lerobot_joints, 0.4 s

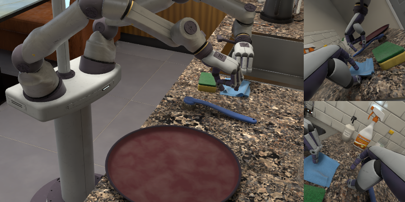R joints -29 51 78 -63 21 67, 690 80 60, 14 19 -97, 97 19 18, 11, tips 17 28 137, 25 74 138, 5 36 98, -11 31 88. L joints 12 48 55 52 62 -96, 663 218 27, 24 -44 -86, -46 73 -50, 1, tips 17 -34 137, 24 -68 138, 5 -36 98, -11 -30 88. Camera 1149 -1034 694, -49 71 -51, 81 59 4
{"right_j1.pos": -28.9, "right_j2.pos": 51.4, "right_j3.pos": 78.4, "right_j4.pos": -63.2, "right_j5.pos": 20.7, "right_j6.pos": 66.8, "right_grip.pos": 10, "right_thumb_x.pos": 16.5, "right_thumb_y.pos": 28.0, "right_thumb_z.pos": 136.8, "right_index_x.pos": 24.5, "right_index_y.pos": 74.1, "right_index_z.pos": 137.9, "right_middle_x.pos": 5.5, "right_middle_y.pos": 36.1, "right_middle_z.pos": 98.3, "right_ring_x.pos": -10.9, "right_ring_y.pos": 30.7, "right_ring_z.pos": 88.4, "left_j1.pos": 12.0, "left_j2.pos": 47.7, "left_j3.pos": 55.2, "left_j4.pos": 51.9, "left_j5.pos": 62.4, "left_j6.pos": -95.5, "left_grip.pos": 1, "left_thumb_x.pos": 17.0, "left_thumb_y.pos": -34.4, "left_thumb_z.pos": 137.1, "left_index_x.pos": 23.9, "left_index_y.pos": -67.9, "left_index_z.pos": 138.0, "left_middle_x.pos": 5.5, "left_middle_y.pos": -36.4, "left_middle_z.pos": 98.4, "left_ring_x.pos": -10.9, "left_ring_y.pos": -30.5, "left_ring_z.pos": 88.4}

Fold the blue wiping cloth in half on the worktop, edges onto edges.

{"right_j1.pos": -28.9, "right_j2.pos": 52.5, "right_j3.pos": 77.6, "right_j4.pos": -64.9, "right_j5.pos": 19.6, "right_j6.pos": 68.2, "right_grip.pos": 10, "right_thumb_x.pos": 16.5, "right_thumb_y.pos": 28.1, "right_thumb_z.pos": 136.8, "right_index_x.pos": 24.3, "right_index_y.pos": 74.8, "right_index_z.pos": 138.4, "right_middle_x.pos": 5.5, "right_middle_y.pos": 36.2, "right_middle_z.pos": 98.4, "right_ring_x.pos": -10.9, "right_ring_y.pos": 31.0, "right_ring_z.pos": 88.3, "left_j1.pos": 12.0, "left_j2.pos": 47.8, "left_j3.pos": 55.1, "left_j4.pos": 51.9, "left_j5.pos": 62.5, "left_j6.pos": -95.5, "left_grip.pos": 1, "left_thumb_x.pos": 16.9, "left_thumb_y.pos": -34.2, "left_thumb_z.pos": 137.2, "left_index_x.pos": 24.0, "left_index_y.pos": -68.0, "left_index_z.pos": 138.8, "left_middle_x.pos": 5.5, "left_middle_y.pos": -36.6, "left_middle_z.pos": 98.1, "left_ring_x.pos": -10.9, "left_ring_y.pos": -30.5, "left_ring_z.pos": 88.6}
